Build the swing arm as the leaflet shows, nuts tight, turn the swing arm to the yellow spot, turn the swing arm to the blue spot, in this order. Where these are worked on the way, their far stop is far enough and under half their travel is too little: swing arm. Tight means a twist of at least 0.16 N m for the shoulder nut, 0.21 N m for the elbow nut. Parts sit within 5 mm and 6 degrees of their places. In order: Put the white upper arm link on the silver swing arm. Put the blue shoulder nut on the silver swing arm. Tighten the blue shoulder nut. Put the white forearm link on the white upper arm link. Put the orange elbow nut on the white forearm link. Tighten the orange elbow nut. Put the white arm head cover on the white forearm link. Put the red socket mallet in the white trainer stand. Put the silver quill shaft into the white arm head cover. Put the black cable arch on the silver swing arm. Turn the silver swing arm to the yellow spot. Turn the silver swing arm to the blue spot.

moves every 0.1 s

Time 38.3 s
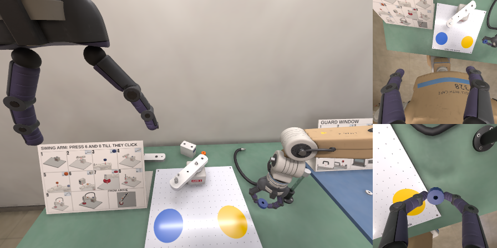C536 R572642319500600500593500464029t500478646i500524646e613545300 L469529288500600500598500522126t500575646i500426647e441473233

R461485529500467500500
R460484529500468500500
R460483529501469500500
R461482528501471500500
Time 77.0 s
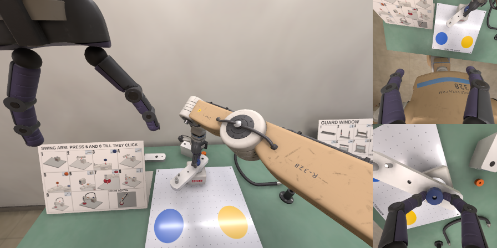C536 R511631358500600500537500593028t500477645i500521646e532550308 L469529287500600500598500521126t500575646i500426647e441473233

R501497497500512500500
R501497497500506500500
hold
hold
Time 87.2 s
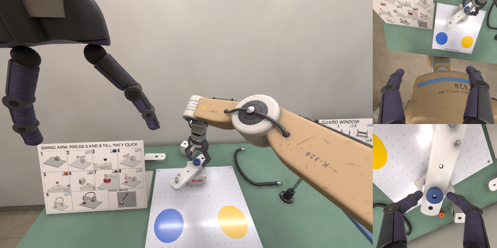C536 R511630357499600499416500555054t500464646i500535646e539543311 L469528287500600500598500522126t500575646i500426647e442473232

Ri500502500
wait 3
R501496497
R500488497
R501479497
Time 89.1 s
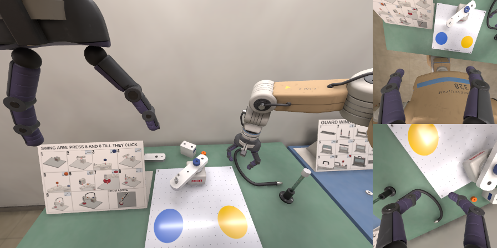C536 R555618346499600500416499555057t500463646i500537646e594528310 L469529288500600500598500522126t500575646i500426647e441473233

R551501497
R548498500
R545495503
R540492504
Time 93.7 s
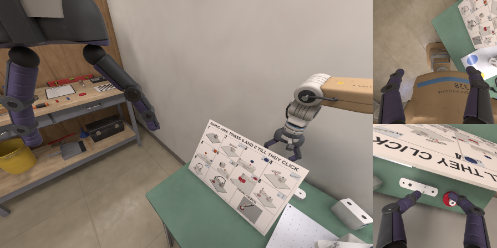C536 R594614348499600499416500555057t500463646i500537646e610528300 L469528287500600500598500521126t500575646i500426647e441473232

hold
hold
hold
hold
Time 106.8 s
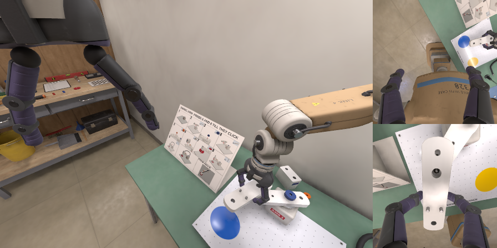C536 R554620316501600500544500410043t500470646i500530646e600526307 L469528288500600500598500522126t500575646i500426647e441473233

R500504499
R500505499
R499505499
R499504498e498501502
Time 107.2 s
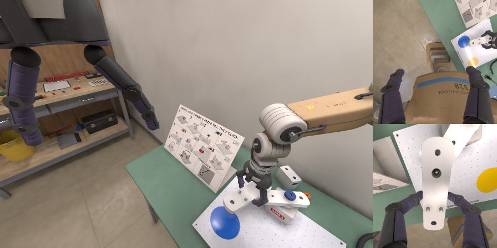C536 R554623316501600500544499410043t500470646i500530646e599528308 L469528288500600500598500522126t500575646i500426647e441473233

R500503498
R500502498
R499503498
R499502499
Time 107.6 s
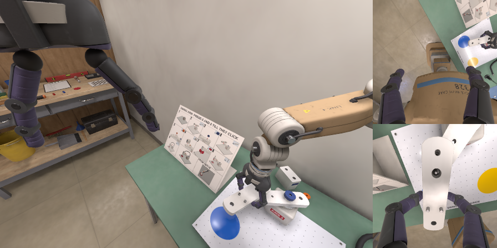C536 R554626316501600500544499410043t500470646i500530646e599529308 L469529288500600500598500522126t500575646i500426647e440473233

hold
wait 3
R498498499
R498499499500499500500
R499501499
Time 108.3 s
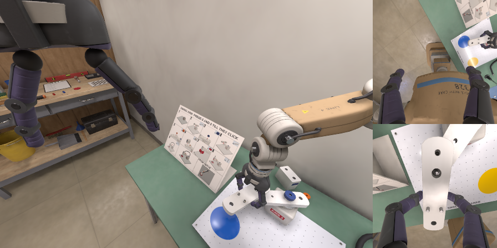C536 R554626316501600500544499410043t500470646i500530646e598530308 L469529288500600500598500522126t500575646i500426647e440473233

R499502499
R499502498
R499502498
R500502498
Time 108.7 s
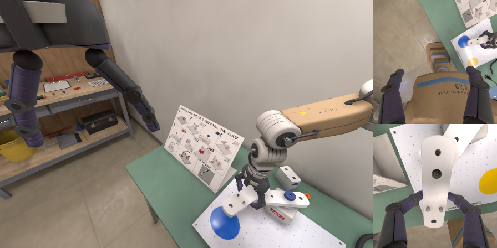C536 R554628316501600500544499410043t500470646i500530646e598531309 L469529288500600500598500522126t500575646i500426647e440473233

hold
R499499499
hold
hold
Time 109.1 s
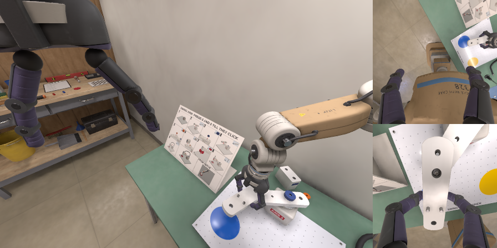C536 R554628316501600500544499410043t500470646i500530646e598531309 L469529288500600500598500522126t500575646i500426647e440473233

hold
R499499499
R499500499
R499502499
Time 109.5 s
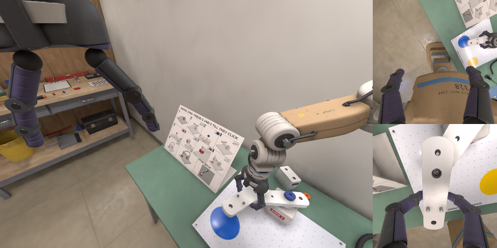C536 R554629316501600500544499410043t500470646i500530646e598532309 L469529288500600500598500522126t500575646i500426647e440473233

R499502499
R499502499
R499502499
R499502499
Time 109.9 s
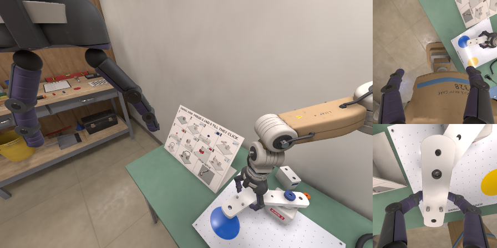C536 R554630316501600500544499410043t500471646i500530646e598533309 L469529288500600500598500522126t500575646i500426647e440473233

hold
R499498499
hold
hold
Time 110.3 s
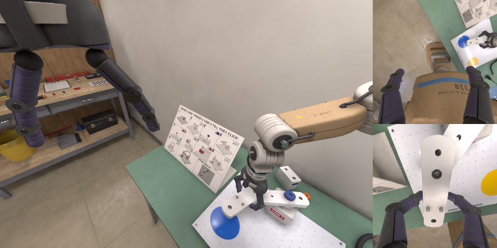C536 R554630316502600500544499410043t500470646i500530646e598533309 L469529288500600500598500522126t500575646i500426647e441473234

hold
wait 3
R500497498
R500495498
R500494498
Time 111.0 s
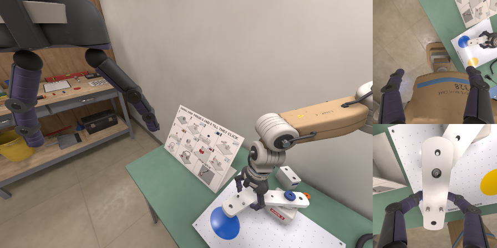C536 R554629316501600500544499410043t500470646i500530646e598532309 L469529288500600500598500522126t500575646i500426647e441473233

R499495498
R499498498t500524492i500463484
R499501498
R500502499
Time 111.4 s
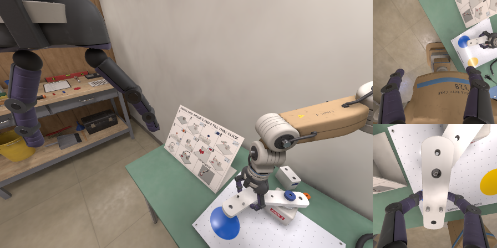C536 R554630316501600500545499410043t500470646i500530646e598532309 L469529288500600500598500522126t500575646i500426647e440473233

R500502499
R499502499
R499501499
hold
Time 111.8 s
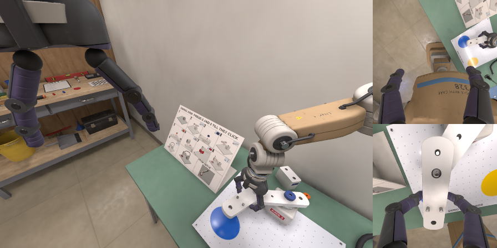C536 R554631316501600500545499410043t500470646i500530646e598533309 L469529288500600500598500522126t500575646i500426647e440473233

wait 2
Rt500517496i500473491
Rt500505499i500492498
Rt500499500i500501500
Rt500497500i500503500
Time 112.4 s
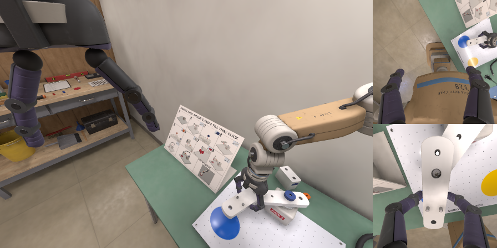C536 R554631316501600500544499410046t500469646i500531646e598533309 L469529288500600500598500522126t500575646i500426647e440473233

Rt500495500i500505500
Rt500486500i500514500
Rt500488500i500512500
Rt500492500i500508500
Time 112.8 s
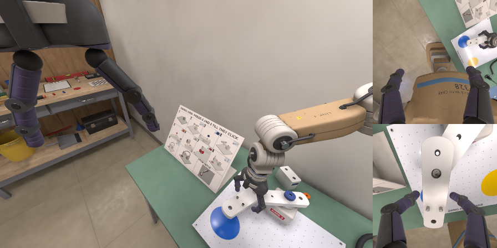C536 R554631316501600500544499410068t500457646i500542647e598533309 L469529288500600500598500522126t500575646i500426647e441473233

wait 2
R499499498
hold
R499497499
R499490499
R500482499
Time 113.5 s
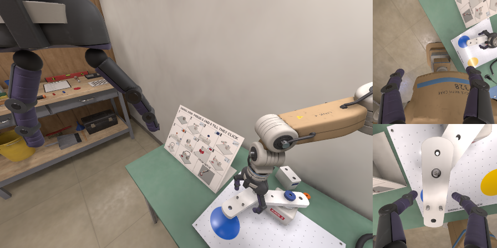C536 R554630316501600500544499410072t500455646i500544647e598532309 L469529288500600500598500522126t500575646i500426647e441473233

R502474499
R508471501500502500500
R524479506500506500500
R540488511500509499500
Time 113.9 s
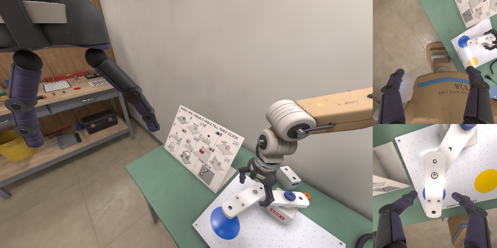C536 R560620317501600500541500409072t500455646i500544647e605527304 L469529288500600500598500522126t500575646i500426647e441473233

R547495513500511499500e532502477
R548497515500512500500
R547498515500511500500
R548499514500512499500
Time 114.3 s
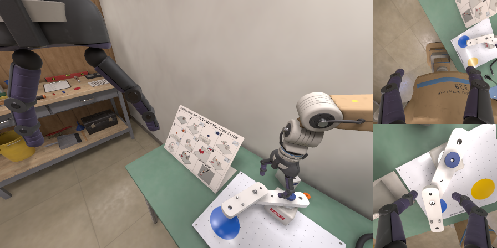C536 R580618324500600499525499403072t500455646i500544647e618529294 L469529288500600500598500522126t500575646i500426647e440473233

R549502514500513499500
R549504515501513499500
R549505514501513499500e509504489
R548507513501514499500
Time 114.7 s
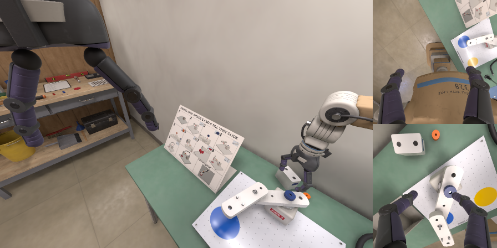C536 R602620330500600499506499400072t500455646i500544647e625533287 L469529288500600500598500522126t500575646i500426647e440473233

R546509511501516499500
R545513509501517498500
R544518507501517498500
R543522504501516499500
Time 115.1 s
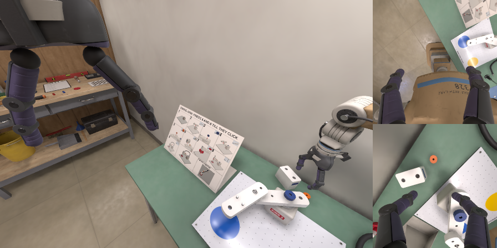C536 R621627335500600499481499402072t500455646i500544647e626536286 L469529288500600500598500522126t500575646i500426647e440473233

R539526500501515499500e499518504
R532527496501514499500
R522524494501511499500
R514522494501508499500e498516502
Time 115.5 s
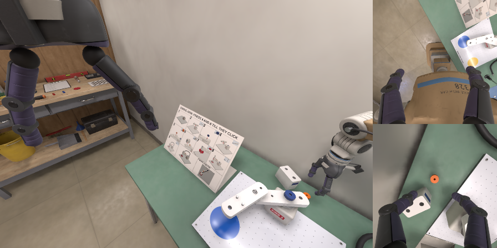C536 R635637334500600499463499407072t500455646i500544647e625543287 L469529288500600500598500521126t500575646i500426647e440473233

R506517496501506499500
R502513497501504499500
R500506499501502500500
hold
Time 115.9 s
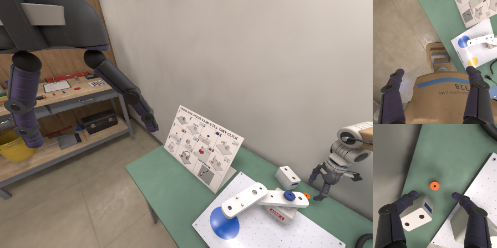C536 R638645333500600500456500410072t500455646i500544647e625547287 L468529288500600500598500522126t500575646i500426647e439473234

R499498499
hold
R499500498t500507500i500493500
R498507498t500503500i500495500
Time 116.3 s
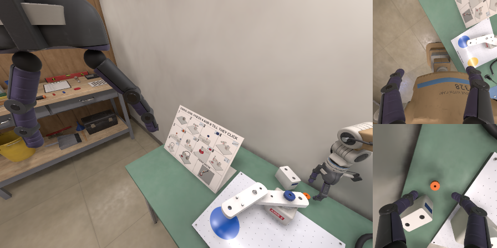C536 R638646333500600500456500410070t500456646i500543647e625548287 L468529288500600500598500522126t500575646i500426647e439473234

R498515498t500511499i500483498
R499519498t500505500i500495500
R499519499t500505500i500497500
R499517499t500507499i500491499
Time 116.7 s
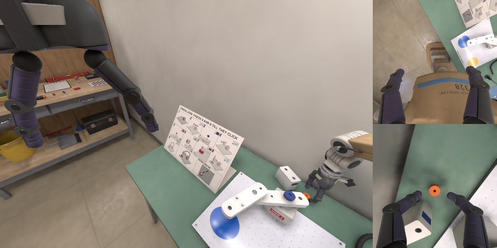C536 R638654333500600499456499410052t500465646i500533646e623552290 L468529288500600500598500522126t500575646i500426647e439473234

R499514499t500501500i500501500
R499510499
R499507498i500505501
R500505498
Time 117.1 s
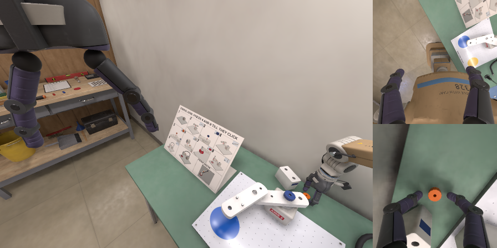C536 R638660333500600500456500410051t500466646i500533646e621556291 L468529288500600500598500522126t500575646i500426647e439473234

R500503498
hold
hold
R499498498
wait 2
Rt500501500i500499500
Rt500505500i500495500
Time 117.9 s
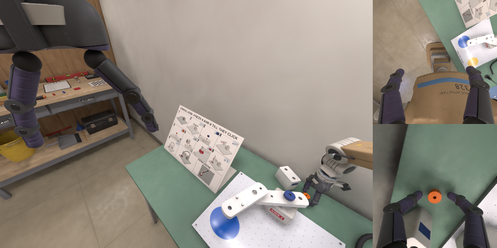C536 R638661333500600500456500410051t500466646i500534647e620557291 L468529288500600500598500522126t500575646i500426647e440473234

R498497499
Rt500505500i500495500
R499497499t500505500i500495500
Rt500505500i500495500
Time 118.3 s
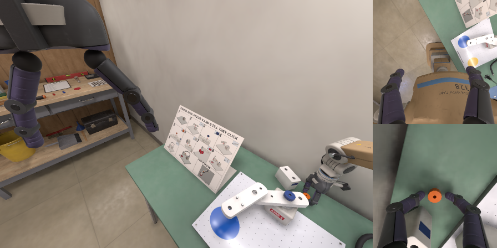C536 R638661333500600500456500410040t500472646i500529647e620556291 L468529288500600500598500522126t500575646i500426647e440473234

R498498498t500505500i500495500
Rt500505500i500495500
R499498499t500505500i500495500
Rt500505500i500495500
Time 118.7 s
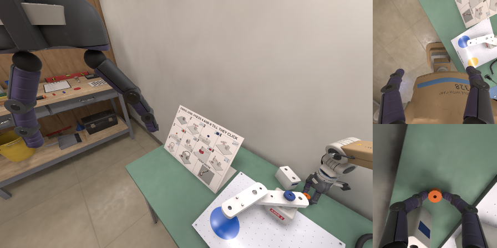C536 R638661333500600500456500410028t500478646i500523647e620556291 L468529288500600500598500522126t500575646i500426647e440473234

Rt500505500i500495500
Rt500502499i500496499
Rt500507497i500488496
R499497499t500512495i500480492
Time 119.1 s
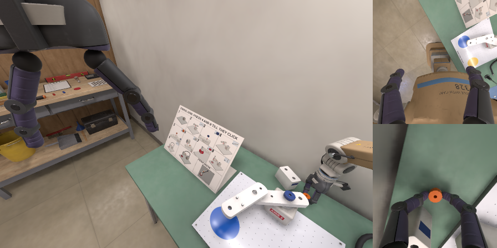C536 R638661333500600500456500410025t500480646i500522647e620556291 L468529288500600500598500522126t500575646i500426647e440473234

R499490499t500514494i500479491
R498481498500499499500t500514495i500479492
R498470496500494499500
R497462494500486500500
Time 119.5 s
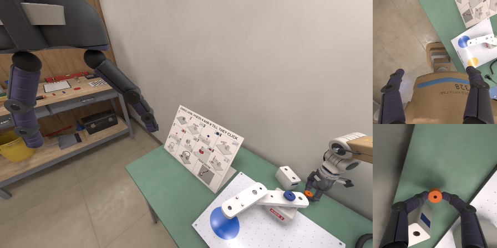C536 R637656333501600500457500409023t500481645i500520646e623552289 L468529288500600500598500522126t500575646i500426647e439473233

R489457488500472501500
R480456484499459500500
R472459486499451500500
R466465492499448500500
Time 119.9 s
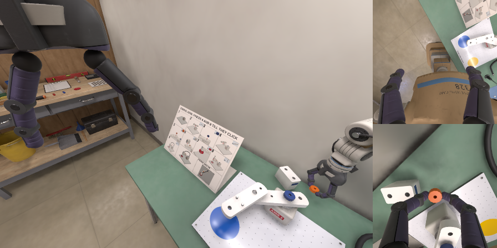C536 R630636328501600501512501401022t500481646i500520646e630543279 L468529288500600500598500522126t500575646i500426647e439473234

R459469498499446500500
R454473502499447500500e492487512
R451476505499448500500 Le503502500
R450478506499450500500
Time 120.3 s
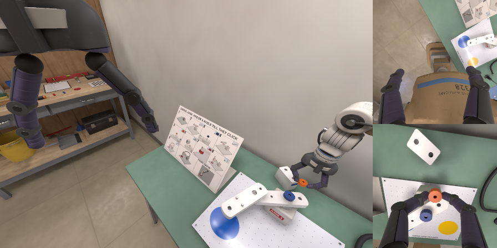C536 R611625330501600501579500439022t500481645i500520646e629539282 L468530288500600500598500522126t500575646i500426647e439473234

R449482503499452500500e483486523
R448483501499455501500
R449482497499458501500e479481522
R451481494499460501500
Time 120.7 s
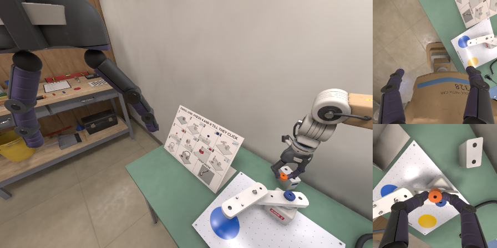C536 R590618331501600501600499503022t500481645i500520646e621532291 L469529288500600500598500522126t500575646i500426647e440473233

R453483489499461501500
R456487484500462501500e480486515
R461492481500464500500
R467497481500469501500
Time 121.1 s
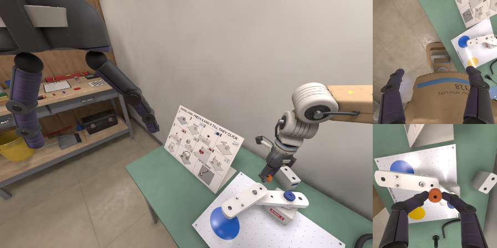C536 R571613325501600501583499556022t500481645i500520646e613526298 L469530288500600500598500522126t500575646i500426647e440473234

R478506486499477501500
R488512491499485501500
R494514494499492500500
R497511497
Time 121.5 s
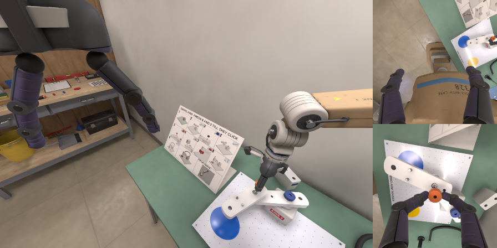C536 R565618321500600500566500575022t500481645i500520646e609527301 L469530288500600500598500522126t500575646i500426647e440473234

R499508499
R499505499
hold
R499499499
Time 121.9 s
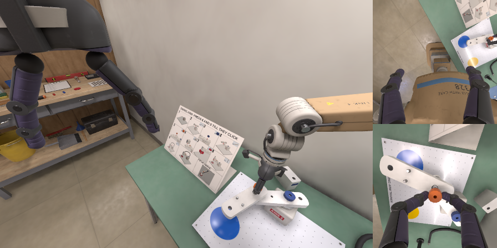C536 R565621321500600500566500575022t500481645i500520646e609529302 L469530288500600500598500522126t500575646i500426647e440473234

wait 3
R499499499
R498500499
R498501498
R499502498
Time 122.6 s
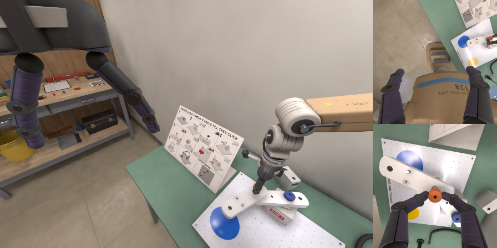C536 R564621321500600500566500575022t500481645i500520646e609529302 L469530288500600500598500522126t500575646i500426647e440473234

hold
hold
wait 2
R499499499
R499500499
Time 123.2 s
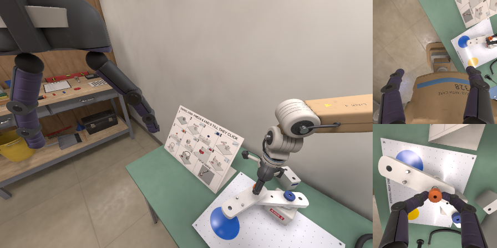C536 R564622321500600500566500575022t500481645i500520646e609530302 L469530288500600500598500522126t500575646i500426647e440473234

R500502499
R500503499
R499504499
R500504499
